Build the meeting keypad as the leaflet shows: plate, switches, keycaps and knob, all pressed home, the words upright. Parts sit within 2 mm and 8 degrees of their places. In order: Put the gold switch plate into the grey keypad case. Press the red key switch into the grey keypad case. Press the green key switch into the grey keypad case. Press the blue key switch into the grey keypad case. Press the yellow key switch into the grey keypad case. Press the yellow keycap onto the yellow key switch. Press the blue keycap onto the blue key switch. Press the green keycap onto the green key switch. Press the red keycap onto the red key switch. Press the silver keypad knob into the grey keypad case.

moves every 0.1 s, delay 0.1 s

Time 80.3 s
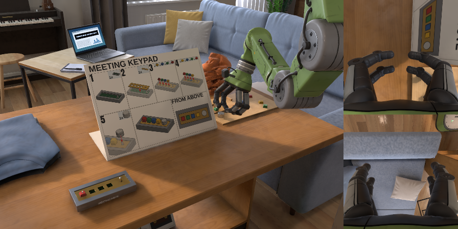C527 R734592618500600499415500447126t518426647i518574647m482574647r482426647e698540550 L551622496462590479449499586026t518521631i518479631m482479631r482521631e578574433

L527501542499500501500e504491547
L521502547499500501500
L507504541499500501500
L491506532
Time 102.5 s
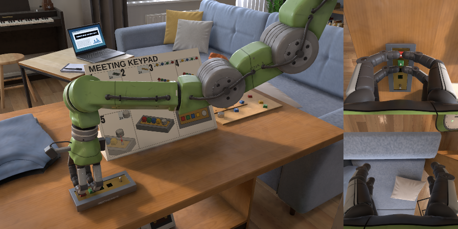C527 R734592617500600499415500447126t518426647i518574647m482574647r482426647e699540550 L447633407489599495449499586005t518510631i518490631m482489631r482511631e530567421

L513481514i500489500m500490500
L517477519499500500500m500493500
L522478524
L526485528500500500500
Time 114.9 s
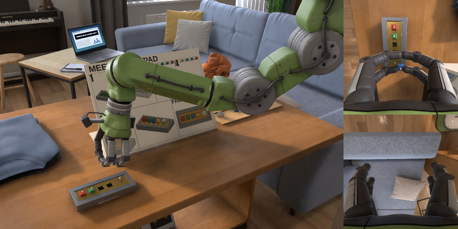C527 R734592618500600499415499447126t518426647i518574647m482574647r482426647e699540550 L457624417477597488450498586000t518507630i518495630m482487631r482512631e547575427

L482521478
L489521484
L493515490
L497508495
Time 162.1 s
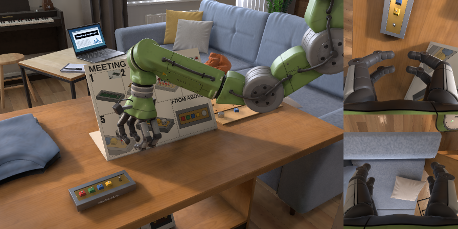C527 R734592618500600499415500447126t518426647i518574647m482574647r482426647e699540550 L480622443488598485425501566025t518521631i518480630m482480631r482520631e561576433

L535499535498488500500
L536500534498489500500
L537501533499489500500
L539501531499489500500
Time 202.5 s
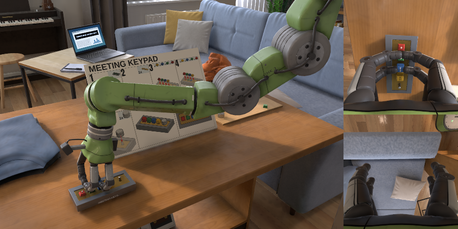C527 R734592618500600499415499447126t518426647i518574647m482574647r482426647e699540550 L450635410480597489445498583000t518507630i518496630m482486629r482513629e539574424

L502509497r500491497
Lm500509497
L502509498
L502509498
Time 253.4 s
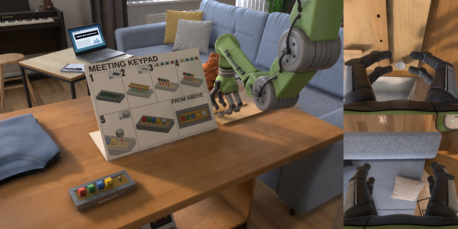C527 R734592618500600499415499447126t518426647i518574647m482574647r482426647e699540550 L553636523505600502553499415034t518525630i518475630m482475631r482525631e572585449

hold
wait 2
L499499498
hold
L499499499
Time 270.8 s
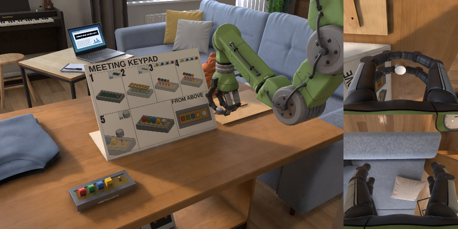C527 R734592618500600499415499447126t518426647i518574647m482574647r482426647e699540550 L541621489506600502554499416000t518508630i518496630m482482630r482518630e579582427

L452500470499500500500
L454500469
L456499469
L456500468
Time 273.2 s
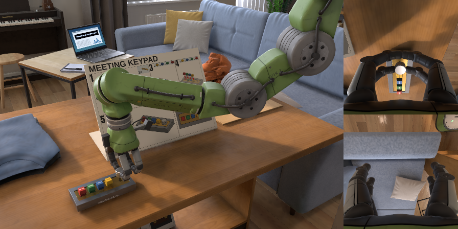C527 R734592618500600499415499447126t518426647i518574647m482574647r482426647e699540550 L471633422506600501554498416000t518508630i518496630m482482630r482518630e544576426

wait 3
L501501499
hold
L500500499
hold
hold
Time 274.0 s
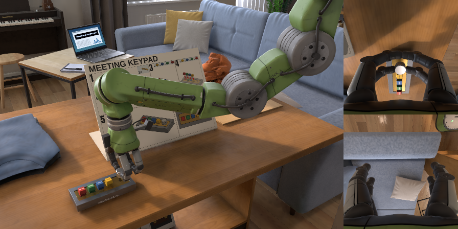C527 R734592618500600499415499447126t518426647i518574647m482574647r482426647e699540550 L471633422506600501554498416000t518508630i518496630m482482630r482518630e544576426

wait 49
L499501499
L499502499
L499502499
L499502499
L499502499
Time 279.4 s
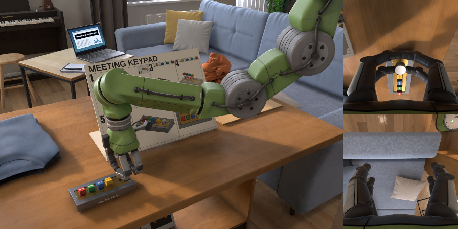C527 R734592618500600499415499447126t518426647i518574647m482574647r482426647e699540550 L471634422506600501554498416000t518508630i518496630m482482630r482518630e544576426

hold
hold
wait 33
L500500498
L499500498
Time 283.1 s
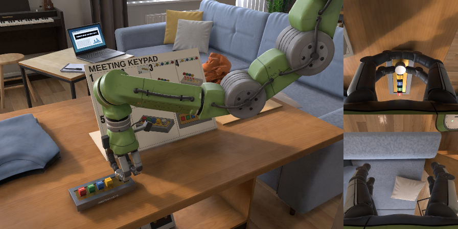C527 R734592618500600499415499447126t518426647i518574647m482574647r482426647e699540550 L470634422506600501554498416000t518508630i518496630m482482630r482518630e544577426

hold
hold
L500501499
hold
L500501498
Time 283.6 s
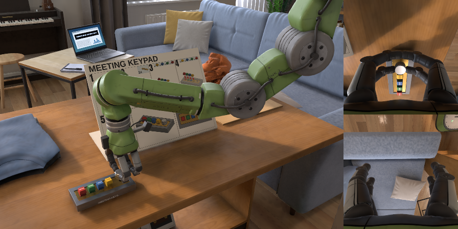C527 R734592618500600499415499447126t518426647i518574647m482574647r482426647e699540550 L470635422506600501554498416000t518508630i518496630m482482630r482518630e543577426

L500501498
hold
L501502499
hold
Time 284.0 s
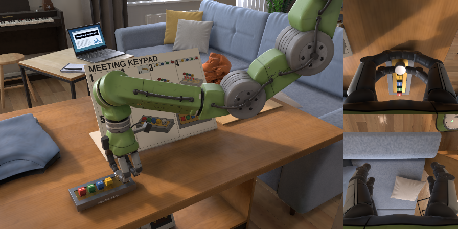C527 R734592618500600499415499447126t518426647i518574647m482574647r482426647e699540550 L470635422506600501554498416000t518508630i518496630m482482630r482518630e544577426

L501502499
hold
hold
hold
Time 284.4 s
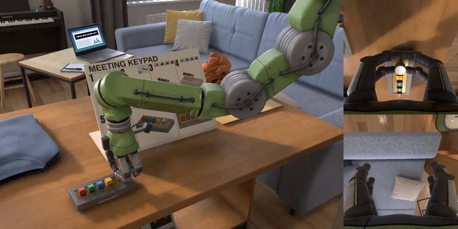C527 R734592618500600499415499447126t518426647i518574647m482574647r482426647e699540550 L470635422506600501554498416000t518508630i518496630m482482630r482517629e544577426

hold
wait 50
Lt500493495i500512492m500512494r500488494
L500502499t500491494i500514490m500515492r500485492
Li500514490
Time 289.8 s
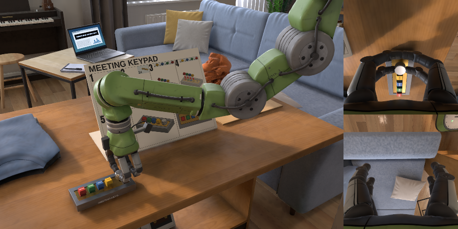C527 R734592618500600499415499447126t518426647i518574647m482574647r482426647e699540550 L470635422506600501554498416000t518507629i518497629m482482629r482517629e544577426

hold
L500502498
hold
L500501498
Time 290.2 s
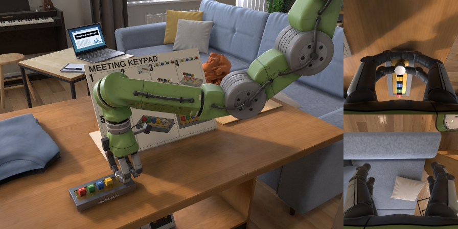C527 R734592618500600499415500447126t518426647i518574647m482574647r482426647e699540550 L470636422506600501554498416000t518507629i518497629m482482629r482517629e544577426

L500501499
L500502499
L500503499
L501503498
L501502498
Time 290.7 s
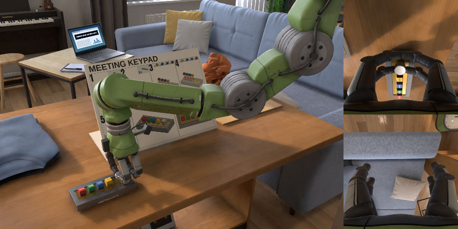C527 R734592618500600499415499447126t518426647i518574647m482574647r482426647e699540550 L470637422506600501554498416000t518507629i518497629m482482629r482517629e544577426

L501502498
L501503498r500486493
L501503498
L500504498
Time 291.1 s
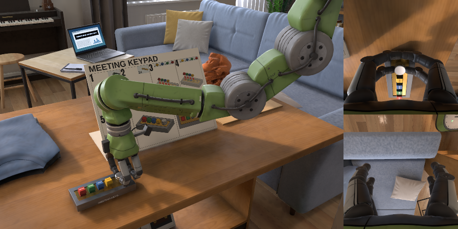C527 R734592618500600499415499447126t518426647i518574647m482574647r482426647e699540550 L470637422506600501553498416000t518507629i518497629m482481629r482517629e544577426

hold
L500505498
hold
L500505498
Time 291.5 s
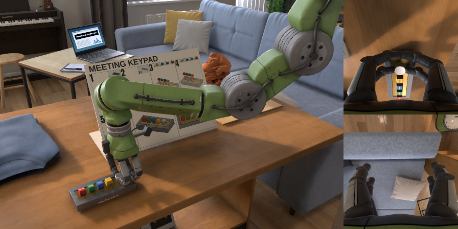C527 R734592618500600499415499447126t518426647i518574647m482574647r482426647e699540550 L470638422505600501553498416000t518507629i518497629m482481629r482517629e544577426

L501506498
L501507498
Lm500516493
L500508498
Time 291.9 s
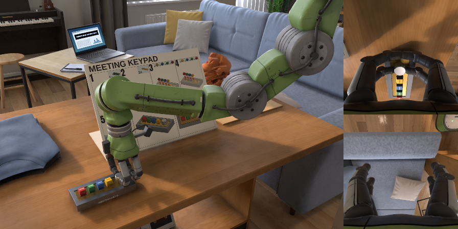C527 R734592618500600499415499447126t518426647i518574647m482574647r482426647e699540550 L470638422505600501554498416000t518507629i518497629m482481628r482517628e544578426

hold
L499501499500500500500
hold
hold
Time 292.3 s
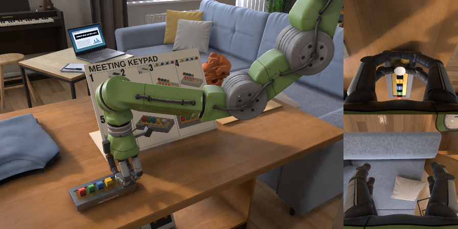C527 R734592618500600499415499447126t518426647i518574647m482574647r482426647e699540550 L470638422504600501554498416000t518507629i518497629m482482629r482517629e544578426

hold
hold
hold
hold
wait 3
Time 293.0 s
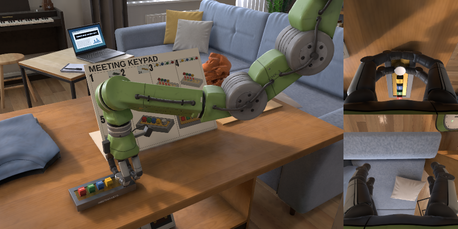C527 R734592618500600499415499447126t518426647i518574647m482574647r482426647e699540550 L470638422504600501554498416000t518507629i518497629m482481629r482517629e544578426

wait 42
L499501498
L499500498t500495496i500509493m500512495r500488495
L500499498t500505500i500495499m500504499r500497499
Lt500515501i500482501m500496501r500506501
L500499499t500517503i500479502m500494501r500508502
Lm500493501r500509502
Lt500506501i500491501r500505501
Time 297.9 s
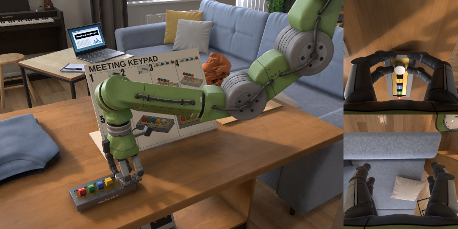C527 R734592618500600499415500447126t518426647i518574647m482574647r482426647e699540550 L470638422505600501554498416029t518524632i518479630m482477630r482523630e544578426

L500499499m500498500r500502500
Lt500500499
L500498499
L500497499
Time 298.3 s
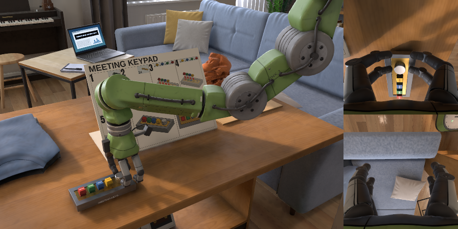C527 R734592618500600499415499447126t518426647i518574647m482574647r482426647e699540550 L470637422505600501554498416034t518525631i518475631m482475630r482525631e544578426

L499495499
L499493499
L500491499
L500487499
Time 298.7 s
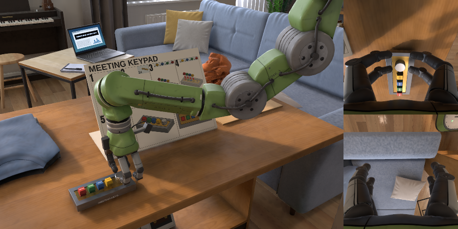C527 R734592618500600499415500447126t518426647i518574647m482574647r482426647e699540550 L470634422504600501554498416034t518525631i518475631m482475630r482525631e544577426

L500485498
L499489498
hold
hold
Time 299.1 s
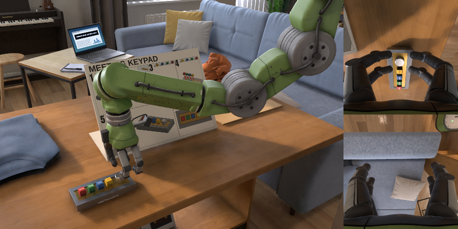C527 R734592618500600499415499447126t518426647i518574647m482574647r482426647e699540550 L470630422505600501554498416034t518525631i518475631m482475630r482525631e544576426

hold
L501494500t500506500i500494500m500495500r500505500
L502486501t500510504i500489506m500489506r500511506
L504478501t500512510i500484513m500485513r500515513
L507473502t500516515i500483515m500484515r500516515
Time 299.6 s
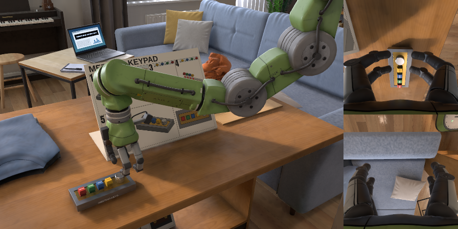C527 R734592618500600499415500447126t518426647i518574647m482574647r482426647e699540550 L471626422504600501554498416048t518532633i518468634m482468634r482532634e544574426

L511469502t500516511i500483510m500483510r500517510
L515469502t500513505i500488504m500488504r500512504
Re500500499 L520469502t500507501m500493501e514482501
Re500500499 L523471502r500503500e518477502
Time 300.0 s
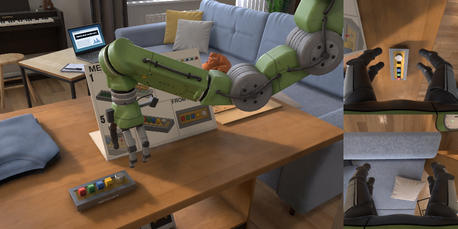C527 R734592618500600499415500447126t518426647i518574647m482574647r482426647e699540550 L476613423504600501554499416085t518550647i518449647m482449646r482551646e549570427

L523473503t500502500
Re499499501 L521477503e517478501
L516484502
L511491500t500501500
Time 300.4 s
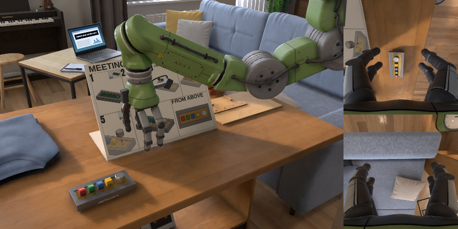C527 R734592618500600499415499447126t518426647i518574647m482574647r482426647e699540550 L485602425504600501554499416089t518552646i518447647m482447646r482553646e557562427

L505496500
L501499499
hold
hold
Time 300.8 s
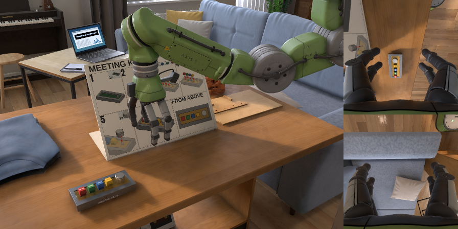C527 R734592618500600499415500447126t518426647i518574647m482574647r482426647e699540550 L487601426504600501554498416090t518553646i518447647m482447646r482553646e558560428

hold
hold
hold
hold
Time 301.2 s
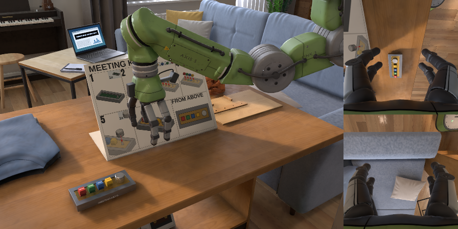C527 R734592618500600499415499447126t518426647i518574647m482574647r482426647e699540550 L487601426505600501554498416090t518553646i518447647m482447646r482553646e558560428

hold
hold
hold
hold
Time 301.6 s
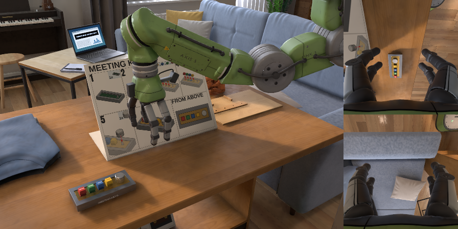C527 R734592618500600499415499447126t518426647i518574647m482574647r482426647e699540550 L487601426505600501554498416090t518553646i518447647m482447646r482553646e558560428

done
